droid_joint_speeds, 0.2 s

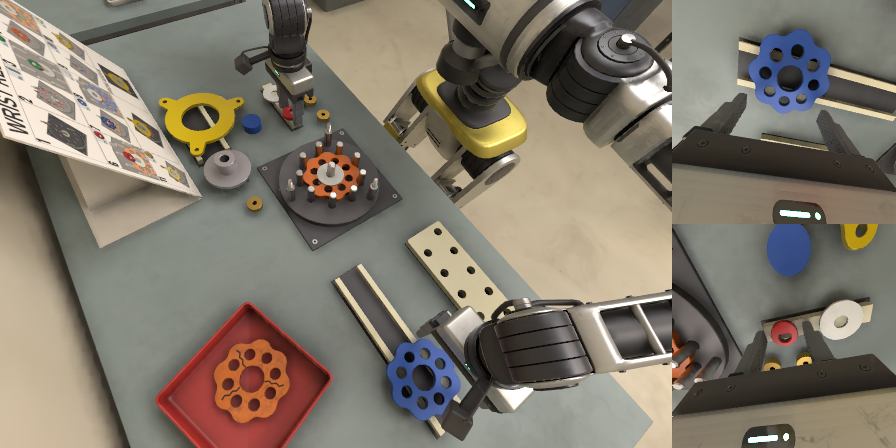R joints 91 42 -104 122 -97 79 -106, 348 -133 29, 0 0 -100, 12 -99 0, 51. L joints 78 91 -84 109 -92 85 -154, 345 448 62, 0 0 -100, 14 -99 0, 98. Torso joints 366. Base. Camera 547 384 566, -27 -37 -89, -89 45 8

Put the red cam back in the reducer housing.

[0.00, 0.00, 0.00, 0.00, 0.00, 0.00, 0.00, 0.77, 0.00, 0.00, 0.00, 0.00, 0.00, 0.00, 0.00, 0.10, 0.000, 0.000, 0.000, 0.00]
